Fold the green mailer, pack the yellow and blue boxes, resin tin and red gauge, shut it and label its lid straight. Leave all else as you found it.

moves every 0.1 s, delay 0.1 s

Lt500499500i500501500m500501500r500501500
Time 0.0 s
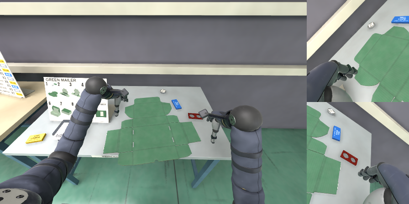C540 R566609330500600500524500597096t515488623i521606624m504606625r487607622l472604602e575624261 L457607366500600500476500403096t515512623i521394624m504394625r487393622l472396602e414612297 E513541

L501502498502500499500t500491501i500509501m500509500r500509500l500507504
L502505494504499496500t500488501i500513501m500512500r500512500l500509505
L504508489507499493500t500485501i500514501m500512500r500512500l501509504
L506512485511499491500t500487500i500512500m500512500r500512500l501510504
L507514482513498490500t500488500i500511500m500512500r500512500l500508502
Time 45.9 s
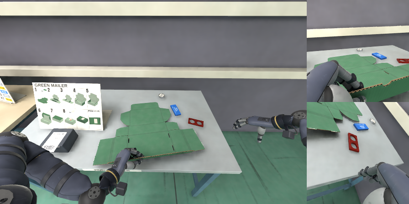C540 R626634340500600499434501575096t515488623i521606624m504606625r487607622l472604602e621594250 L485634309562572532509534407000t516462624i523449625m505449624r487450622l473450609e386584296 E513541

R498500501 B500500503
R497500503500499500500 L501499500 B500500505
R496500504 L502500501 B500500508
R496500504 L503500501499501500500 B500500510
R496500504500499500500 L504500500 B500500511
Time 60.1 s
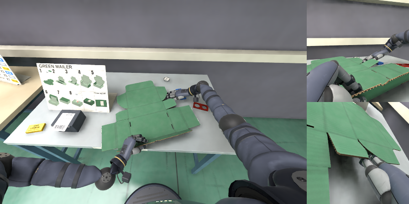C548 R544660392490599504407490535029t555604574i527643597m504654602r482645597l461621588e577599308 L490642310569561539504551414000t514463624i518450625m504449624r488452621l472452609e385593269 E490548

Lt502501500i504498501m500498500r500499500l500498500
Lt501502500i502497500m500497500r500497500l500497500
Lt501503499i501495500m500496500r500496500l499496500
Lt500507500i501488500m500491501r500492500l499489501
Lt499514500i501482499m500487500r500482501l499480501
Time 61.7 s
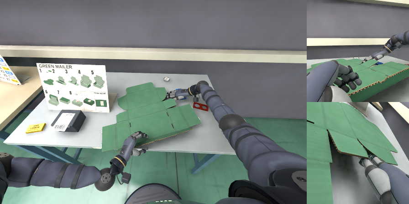C548 R544660392490599504407490535029t556604574i527643597m504654602r482645597l461621588e578599308 L490640308570561539504550414041t515481624i521425625m504425626r488424621l472422609e385591270 E490548

L503475488
L502473491
L502476496
L501481498
L500488499
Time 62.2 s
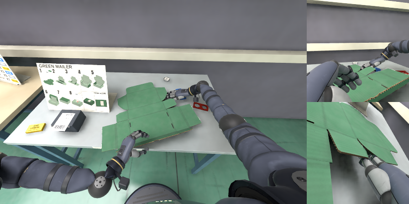C548 R544660392490599504407490535029t556604574i527643597m504654602r482645597l461621588e578599308 L492627304569561539504550414041t515481624i521425625m504425626r488424621l472422609e383588269 E490548

L500495500
hold
L500500500
hold
Rt499500500 L501499500
L503498500501502499500
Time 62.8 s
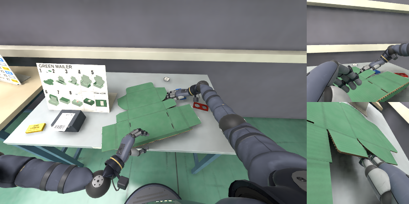C548 R544660392490599504407490535029t555604574i527643597m504653602r482645597l461621588e578599308 L492625304570561539504550414041t515481624i521425625m504425626r488424621l472422609e382587270 E490548

L507495501502504498500
L511492502503507498500
Rt499500500 L516488502505510497500e503499504
L520486501506512496500e503502503
L523485499507514496500e504502504
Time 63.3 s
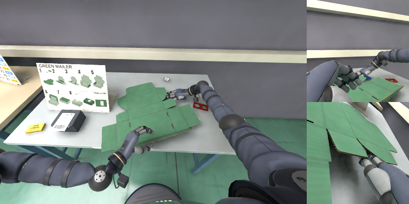C548 R544659392490599504407490535029t553604574i527643597m504653602r482645597l461621588e578599308 L499620304578554532494556418041t515481624i521425625m504425626r488424621l472422609e383587272 E490548

L525484498508517497500e505500505
Rt501500500 L525485497509519498500e505500506
L523488496509520501500e505500506
Rt501500500l500499500 L521491496509521504500e505500506
L518494497509521506500e506500507
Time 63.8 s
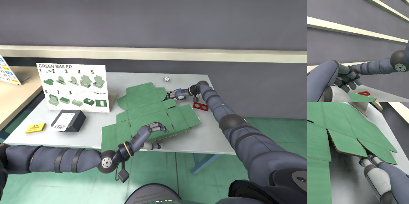C548 R544660392490599504407490535029t554604574i527643597m504654602r482645597l461621588e578599308 L513613302585551511467568435041t515481624i521425625m504425626r488424621l472422609e386587275 E490548

Rt501500500 L515500498509520509500e506500507
Rl499504495 L510505501508519513500e507500507
Rt502500500 L504510506508517516500e506500507
L498514512507513518500e506500507
Rt502499499 L493516517507510520500e507499507
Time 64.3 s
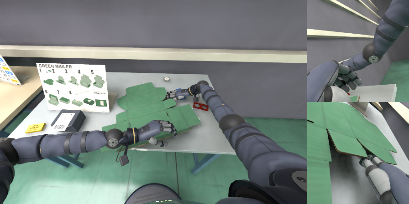C548 R544659392490599504407490535030t556604575i527643597m504654602r482645597l461620588e578599308 L516617304570571493433563461041t515481624i521425625m504425626r488424621l472422609e390587279 E490548

Rt499500500 L488516522506507522500e507499507
Rt500500499 L483516526504504523500e507499507
L479514529504500523500e506499506
Rt502500500 L476512530503498522500e506499506
Rt502499500 L475510529502496520500e505499506
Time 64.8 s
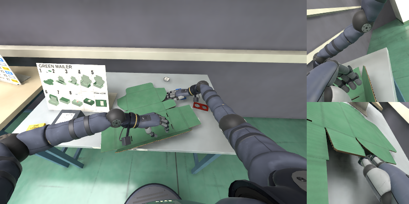C548 R544660392490599504407490535030t557604574i527643597m504654602r482645597l461621588e578599308 L505626318535594496410532470041t515481624i521425625m504425626r488424621l472422609e394587282 E490548

Rt501500500 L474506528502494518500e505498505
Rt499501500 L475503525502494516500e504499504
Rt499500500 L478502521501494514500e504499504
Rt498501500 L482501517501494511500e504499503
Rt497501500 L486499513501495508500e502499502
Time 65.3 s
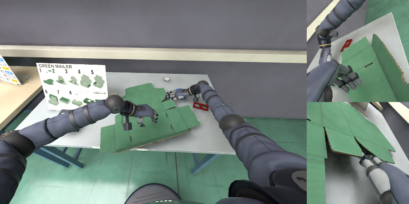C548 R544660392490599504407490535030t557604574i527643597m504653602r482645597l461621588e578600308 L491629332507600501409506459041t515481624i521425625m504425626r488424621l472422609e396586285 E490548

Rt494502500 L490500507500497506500e502500502
Rt499500500 L494500504
Rt502499500
Rt502499500
Rt501500500
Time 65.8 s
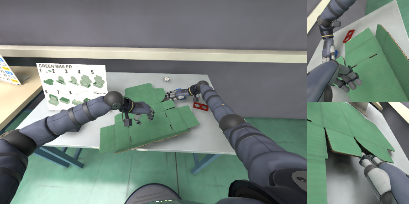C548 R544659392490599504407490535029t555604574i527643597m504653602r482645597l461621588e578599308 L489628334503600501410503457041t515481624i521425625m504425626r488424621l472422609e396586285 E490548

hold
Rt501500500 L499502497t500507500i500494500m500493500r500493500l500493500
Rt501500500 L497506491500499500500t500515500i500485500m500485500r500485500l500486499
Rt502499500 L495512488t500522500i500481501m500478500r500481501l500481496
Rt503499500 L496519492t500524499i500478499m500476500r500479500l500481493
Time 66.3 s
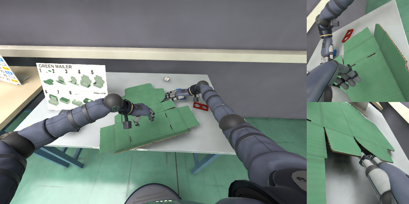C548 R544659392490599504407490535030t556604575i527643597m504653602r482645597l461621588e578599308 L487631331503600501410503457070t515496625i521410626m504410626r487410622l472408608e394588283 E490548

Rt501500500 L499524497
L500524500i500491498m500492499r500491499
R499500500t501500500 L500523500r500495500
R497500500t500500499 L500520500r500497500
R494500501l500499500 L500516499
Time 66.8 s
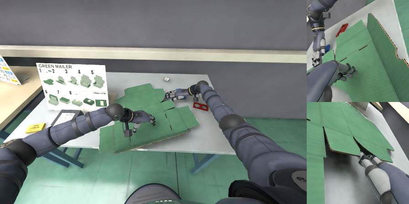C548 R544660392490599504407490535030t558603574i527643597m504653602r482645597l461621588e577599308 L487644330503600501410503457096t515512623i521394624m504394625r487393622l472395602e395593280 E490548

R491499501 L500512500
R490499501t498501500 L500510500
R489500502t498501500l499504495 L500507499
R488499502t498501500 L500506499
R489499502t501500500 L499506500
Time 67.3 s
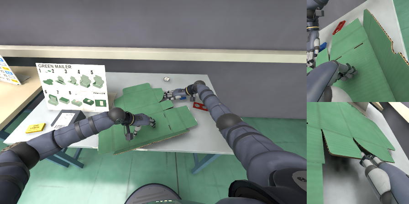C548 R538660393490599504407490535029t555604574i527643597m504653602r482645597l461620589e574599309 L487649330503600501410503457096t515512623i521394624m504394625r487393622l472395602e396595279 E490548

R491500502t500500499 L500505500
R493500501 L500504499
R496499500t500500499 L500503499
R498499500
Rt501500501
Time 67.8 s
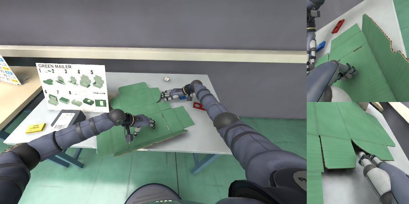C548 R535660394490599504407490535029t555604574i527643597m504653603r482645597l461621588e572599310 L487650330503600501410503457096t515512623i521394624m504394625r487393622l472395602e396596278 E490548

Lm500499501
hold
Lt500501500
Rm501501499
hold
Rm501501498 L500501500t500499500
L500503500
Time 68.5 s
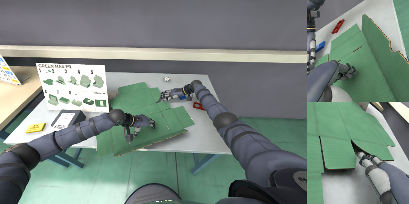C548 R535660394490599504407490535029t556604574i527643597m504653603r482645597l461621588e572599310 L487650330503600502410503457096t515513623i521394624m504394626r487393622l472395602e396596278 E490548

L500506500m500500499
L501507500
Rm500501499 L500507500
L500508499m501499500
L499509499t501498501
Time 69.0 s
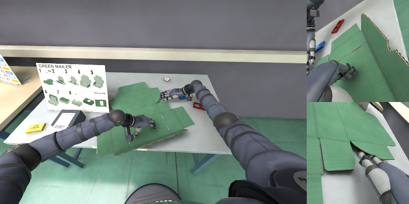C548 R535660394491599504407490535029t556604574i527643597m504652603r482645597l461621588e572599311 L487652331503600502410504457096t514514622i521394624m504395624r487393622l472395602e397597278 E490548

L499510499t501497501m501498501
Ri500501499m500502498 L499511499
Lt501495501
L499512499m501497501
Rm501502498 Lt501496501m501496501
Lt501498501
Lt500501500
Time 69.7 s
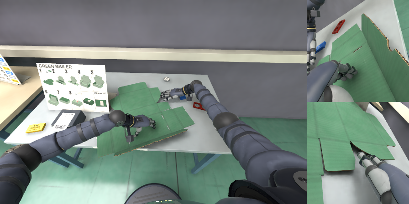C548 R535659394490599504407490535030t556604574i526643597m504654601r482645597l461621588e572599311 L488652331504600503410505457096t515515621i521394624m504396625r487393622l472395602e397597278 E490548

Ri501501498m501502498 Lt500502499m500495501
hold
Rm501500499 Lt500501500m500494501
Rm501499501
Ri501502498m500500499 Lm500493500
Lt500501500m500492500
hold
Ri501501499 Lm501491500
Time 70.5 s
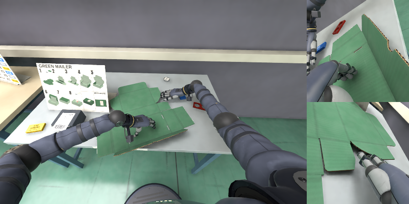C548 R535659394490599504407490535029t556604574i527643597m505653602r482645597l461621588e572599311 L488652331505600503410506457096t515516621i521394624m504395626r487393622l472395602e397597278 E490548

Rm500501499 L498511499
L498509499
L500508499m500496499
Ri500501499 L502508500498502502500t501500500m500499500
L504508501498503502500m500500499
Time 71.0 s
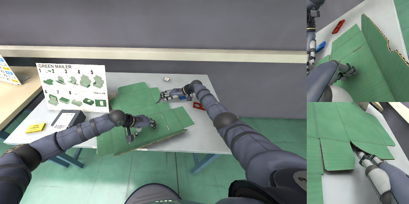C548 R535659394490599504407490535029t556604574i527643597m504653602r482645597l460621588e572599311 L488652331504600503410504457096t515517620i521394624m504389625r487393622l472395602e397597279 E490548

L507508503498503502500m500501500
L509508503498503502500m500501500
L510507503499504502500m500501501
R502501502i500502498 L509507503499504502500m501501502
R507501503 L510508503498504501500t499497501
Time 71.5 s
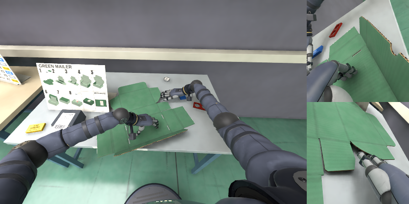C548 R536660394490599504407490535030t556604574i527644597m504653602r482645597l460621588e572599311 L493652333504600503407505463096t516518620i521394624m504393625r487393622l472395602e401597282 E490548

R511500504 L510508502498504502500
R513500504i500502497 L510508501498504502500m501499501
R513500505i500502497m500500501 L509508502498504502500t500498501
R513500505 L508508501
R512500505i500501499m500499501 L507509501498503503500t498497501
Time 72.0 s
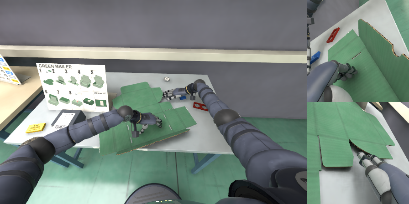C548 R542659396491599504407490535030t556604574i527644596m504654601r482645597l460621588e572595313 L497652334505600502406505468096t517518620i521394624m503393625r487393622l472395602e405597285 E490548

R512500505m500500499 L504509500t497497500
R510501504m500500499 L502509499t496497500m502500501
Ri500501498m499500500
R501501501i500500499m500500501
Ri500499501
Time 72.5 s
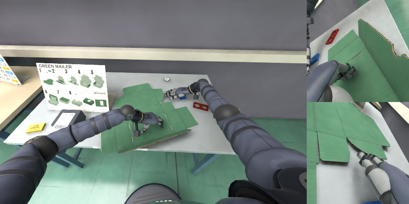C548 R546659397490599504407490535030t556604574i527644595m504653603r482645597l460621588e572592316 L498652335505600503405506469096t514517619i521394624m503394625r487393622l472395602e407597285 E490548

R500501501500499501500m501501499l500499500
Rm501501498 Lt499499501m502499501
hold
Rl499504495
R501501500 Lm503499501
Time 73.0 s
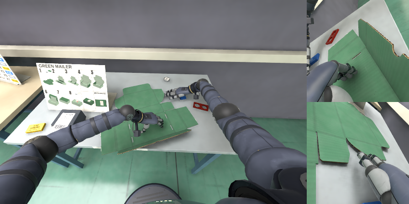C548 R546659397490599504407489534028t556604574i527644596m504651606r482645597l461619590e571591316 L498652335505600503405506469096t514517619i521394624m504394625r487393622l472395602e407597285 E490548

hold
Rm501504495 L501510498t500498500
Rm501504494 L501512498t500498500
Rm501504494 L501513498t500498501
Rm501504493
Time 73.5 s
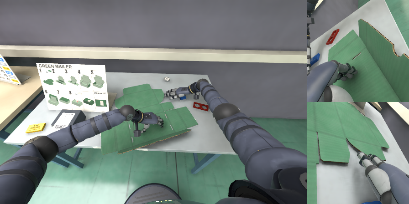C548 R546659397490599504407489534028t556604574i527644596m504651605r482645597l461620588e571591316 L499652335506600503405506469096t514517619i521394624m504394625r487393622l472395602e407597285 E490548

Rm501504493 L500513498
Rm502505491
R500501501500500500500m502506490 L500514498
Rm502506490
Rm502507489 Lm502497502
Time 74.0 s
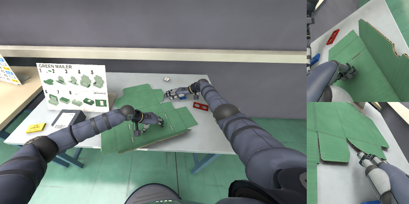C548 R546659397490599504407489535030t556604574i527644596m504654600r482645597l461620588e571592316 L499652335506600503405506469096t514518619i521394624m504395625r487393622l472395602e407597286 E490548

Rm502505493
hold
Rm502503497 Lm501496501
R499501503501499499500m502503498
R499501503506499497500m502502498
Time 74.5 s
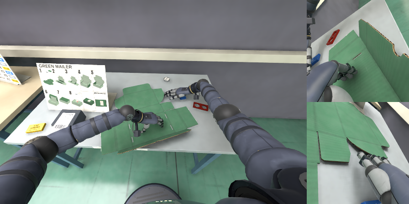C548 R546659397490599504407489535031t556604574i527644596m504655598r482645597l460621588e571592316 L499652335506600503405507469096t514518619i521394624m504395626r487393622l472395602e407597286 E490548

R500501504512498496500m502502498 Lm501495501
R500500503514499495500m502502498e523521478
R500499501513501494500
R497500496510506495500m502501499 Lt500498501
R495501492507510497500 Lm501495500
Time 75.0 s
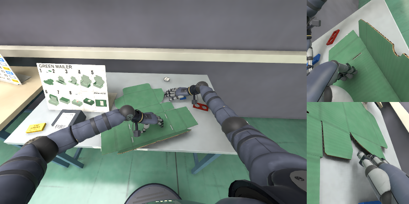C548 R546659398501597525407492536030t556604574i527644597m504654600r482645597l460621588e583603304 L499652335506600503405507469096t514518619i521394624m504395626r487393622l472395602e407597285 E490548

R492501490504513499500m503502499
R491501489501514500500m503504496 Lm501494500
R490500492499511501500m503502498
R490501497498506502500m504502496
R489502501496500503500m504502497
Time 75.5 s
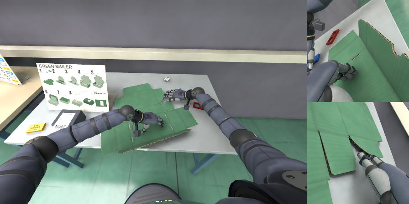C548 R542659393507596526417491555029t556604574i527642599m504653603r482645597l460621588e587608296 L499652335506600503405506469096t515518619i521394624m504394625r487393622l472395602e407597286 E490548

R490502502495497504500
Rm501504495
R497500502499499502500i501504496m499502497 Lt498498501
R498500502i501504495m498502497
Ri501503496m499502497 Lt497498501
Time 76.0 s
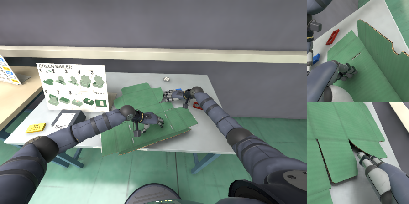C548 R540659393502598522416490554030t556604574i526644597m505654602r482645597l460621588e585608298 L499652335505600503405506469096t516518619i521394624m504393625r487393622l472395602e407597286 E490548

Ri501499501m499501498
R499500502499499500500i501501499
R497501500495499503500i500500499 Lt497498501
R495501497491499506500i500500499m500502497 Lt496498501
R493499495490499507500i500502497m501503496
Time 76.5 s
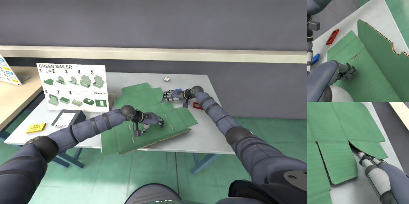C548 R539659392498599515417490554027t556604574i525640600m502652603r482645597l460621588e584607299 L499652335505600503405506469096t516518620i521394624m504393625r487393622l472395602e407597286 E490548

R491498493490497507500m503503497 Lm502496501
R490498493491495506500i502504496m504503497
R491496495494493504500i503504495m503502498l500499500
R492495497497490503500i505504495m502500499 Lt496497500
R494495500500488502500m500499502
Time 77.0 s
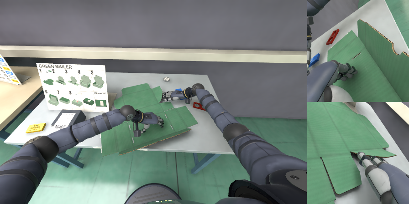C548 R535657388488599501413489548030t556604574i523643597m505655599r482645597l461619590e581605303 L499652335505600503405506468096t515518620i521394624m504393625r487393622l472395602e407597286 E490548

R495494503502487502500i506503496m499498503l499504495 Lt495497500
R496493504503486503500
R497492505505486504500i507503497 Lt495498501m501497500
R498491505505486504500
R499489503503487503500i508503496 Lm501497501
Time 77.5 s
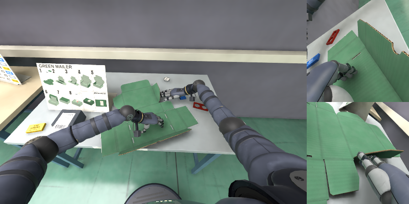C548 R534653390482598504405481527029t556604574i523643597m504653602r482645597l460620589e577601308 L499652335506600503405506468096t514518619i521394624m504393625r487393622l472395602e407597285 E490548

R500489501502489502500i509503496
R499493500501493501500i509503495
Ri503503495
Ri497501499 Lm502498501
Ri495501499
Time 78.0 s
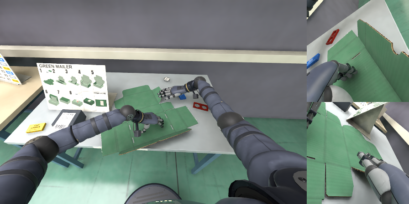C548 R534650390480598504404480517030t556604574i531644596m504653602r482645597l460620588e576598311 L499652335505600503405506469096t514517619i521394624m504393625r487393622l472395602e407597286 E490548

hold
hold
R501503503i499498502 Lm502499501
R501504504 Lt497498501
hold
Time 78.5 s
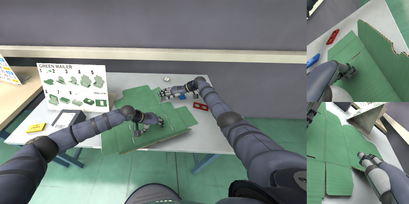C548 R534650390480598504404479517029t556604574i527643597m504653602r482645597l460620588e575598311 L499652335505600503405506468096t514518619i521394624m504393625r487393622l472395602e407597286 E490548

hold
R501501502 Lm502499501
hold
R500501502500499501500
R498500502503498502500 Lm502500501
R496498502506498503500
R494496503510497504500
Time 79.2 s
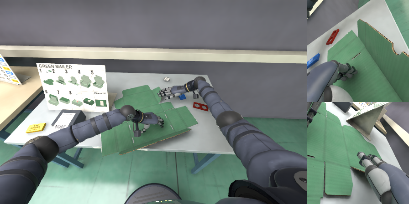C548 R533649390477597508404476513029t556604574i527643597m504653602r482645597l460620588e576599310 L499652335505600503405506469096t514518619i521394624m504393625r487393622l472395602e407597286 E490548

R492495503512496505500
R490495503513495505500
R490495502513495505500
R490495502513496506500
R490495503513496506500
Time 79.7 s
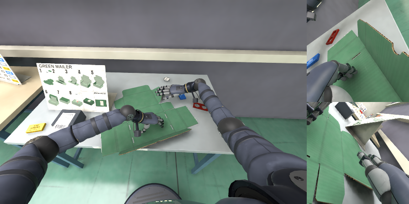C548 R528646392468591527406467500029t556604574i527643597m504653602r482645597l460620588e577604305 L499652335505600503405506469096t514518619i521394624m504393625r487393622l472395602e407597286 E490548

R490496503513495506500
R490496504514495506500 Lm502500502
R491496503514496505500
R490495503513496505500
R490495503513495506500
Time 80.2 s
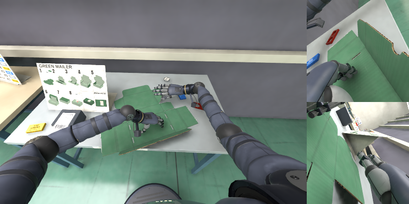C548 R522642393457577546410460482029t556604574i527643597m504653602r482645597l460621588e575609302 L499652335505600503405506469096t514518619i521394624m504393625r487393622l472395602e407597286 E490548

R491495504512495506500
R493498503509497504500 Lt498497501m502501501
R496499503507498503500
hold
R500501502
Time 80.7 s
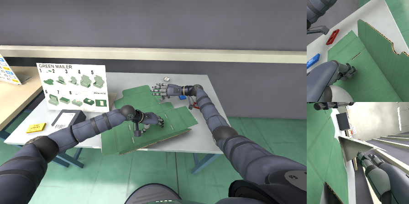C548 R518639395447564556415457469029t556604574i527643597m504653602r482645597l460621588e572610302 L499652335505600503405506469096t514518619i521394624m504393625r487393622l472395602e407597286 E490548

Lm502501502
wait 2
Rl500500499
Rt506496502i499498503m500499501
Rt521476515i498489512m500492508r501497504l500500499
Rt519447533i496480518m500480515r502487513l502500500
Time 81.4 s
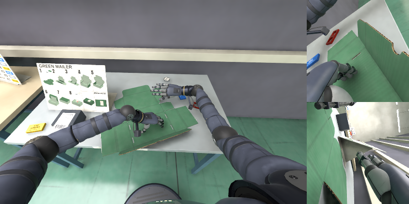C548 R517638395447564556415457469033t564598578i526640601m504651605r482644598l461618591e572610302 L499652335505600503405506469096t515518619i521394624m504393625r487393622l472395602e407597286 E490548

Rt491421545i496472520m500467519r503480516l506495506
Rt447411535i497474515m500469514r504476516l508491508 Lm502502502
Rt443437516m500479507r503476512l508489509
Rt465466501m500486502l505492506
Rt489486496i499497501r501491503
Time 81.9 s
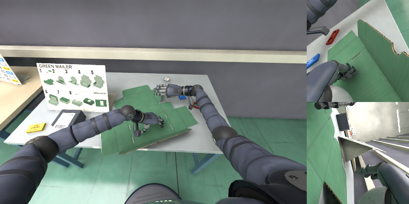C548 R517638395447564556415457469096t522493625i522607623m504610625r487610621l471606601e572610302 L499652335506600503405506469096t515518619i521394624m504393625r487393622l472395602e407597286 E490548

Rt494494498
hold
Rt496499500
hold
Rt499505501i500497501m500498500r500498500l500498501 Lt497497501
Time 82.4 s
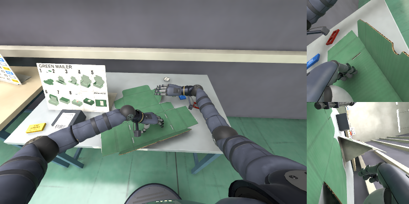C548 R517638395447564556415457469096t515487623i521606624m504606625r488607621l472605602e572610302 L499652335506600503405506469096t515518619i521394624m504393625r487393622l472395602e407597286 E490548

R499504503t500512501i500485501m500489500r500489500l501492504
R496506505t500514501i500484501m500487500r500488500l501492504
R493509509t500512501i500487500m500488500r500488500
R491512512i500487500m499488500r500488500l500495502
R490514513i500489500m499488500r500488500l500489503
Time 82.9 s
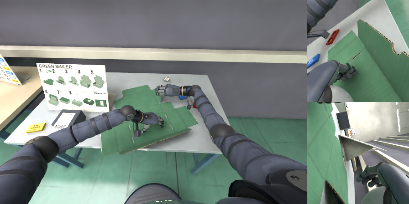C548 R514642398447564556415457469065t515505626i521583625m504587625r488588621l473594607e568608305 L499652335506600503405506469096t514518619i521394624m504393625r487393622l472395602e407597286 E490548

R490514513t500502498i500495500m500488500r500488500l500488503
R492512511t500508499i500497500m500495500r500495500l500490501
R494510509500500499500t500510500m500496500r500496500l500494500
R497506506t500504500i500496500
Ri500499500m500499500r500499500
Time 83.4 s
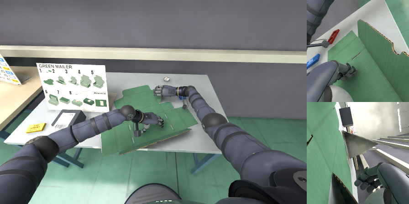C548 R511647402447564556415458469050t515513625i521577625m504578625r488579621l473581609e561600312 L499652335506600503405506469096t514518619i521394624m504393625r487393622l472395602e407597286 E490548

Rt500503500i500499500m500499500r500499500l500499500
Rt501515498i500493499m500496499
Rt500505500i500499500m500498500r500498500l500498500 Lm502503501
Rt500504500i500496500m500496500r500495500l500494500
Rt499502501i500497501m500496501l500494500
